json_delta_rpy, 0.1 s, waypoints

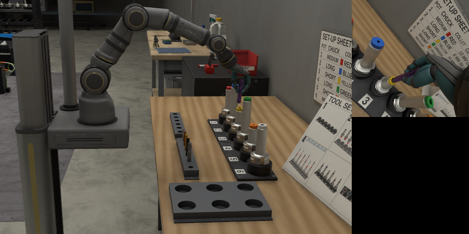R 610 56 216, 2 0 -100, 99 11 2, 7, tips 14 29 104, 20 50 105, 6 48 106. Base. Camera 211 -1543 616, 9 95 -30, 100 -9 2

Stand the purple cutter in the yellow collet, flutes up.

{"arm": {"position": {"x": 4.2, "y": 4.3, "z": -8.1}, "rotation": {"roll": 0.1, "pitch": -0.3, "yaw": -0.1}, "grip": 0.00, "thumb": {"thumb_x": 1.1, "thumb_y": 18.6, "thumb_z": -7.7}, "index": {"index_x": -2.3, "index_y": -10.9, "index_z": -4.0}, "middle": {"middle_x": -1.3, "middle_y": -9.5, "middle_z": -5.1}}}
